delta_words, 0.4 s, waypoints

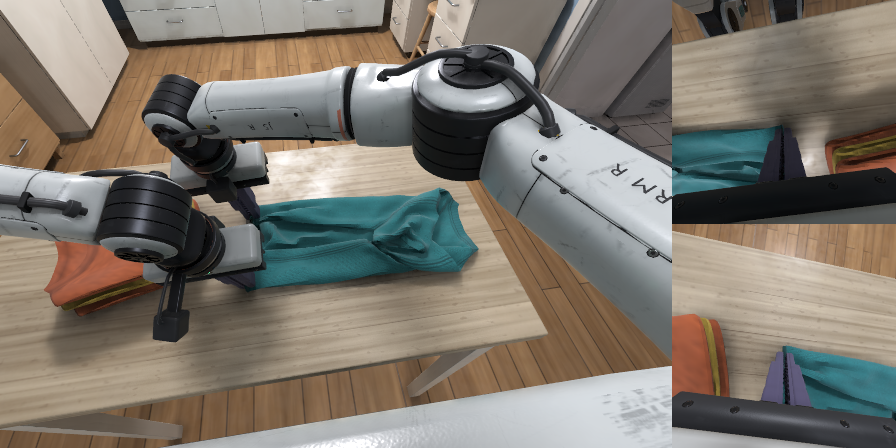R -160 459 365, 6 97 22, 99 -9 14, 4. L -148 461 225, 5 97 25, -99 9 -14, 3. Base. Head -8 54. Camera 1277, 0 81 59, 100 0 0

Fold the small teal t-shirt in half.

R right 10 up 16 away 2 tipnear 1 close 1 L right 10 up 14 tipright 1 B500500500
